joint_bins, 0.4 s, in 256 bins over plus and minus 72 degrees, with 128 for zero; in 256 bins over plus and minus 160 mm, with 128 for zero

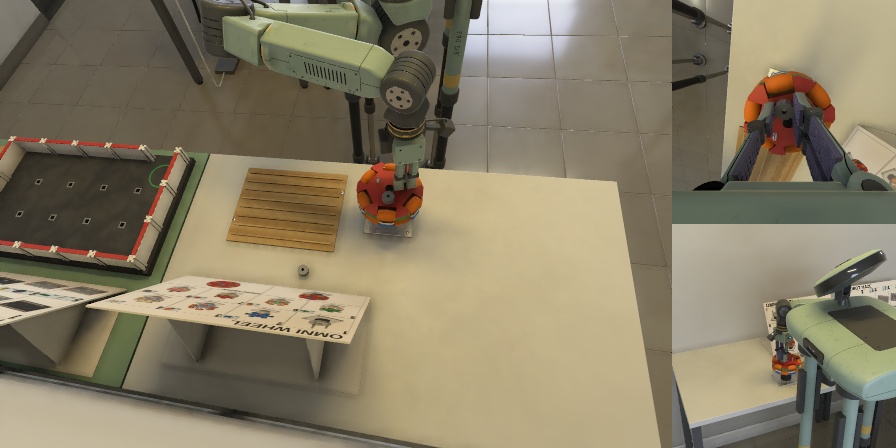R joints 65 109 -71 135 -64 89 -33, 534 45 137, 0 0 -100, 96 28 0, 22. Torso joints 613. Base. Camera 1018 71 838, -45 -18 -88, -17 98 -12

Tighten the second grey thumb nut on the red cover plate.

128 127 128 128 128 128 215 0 127 128 128 128
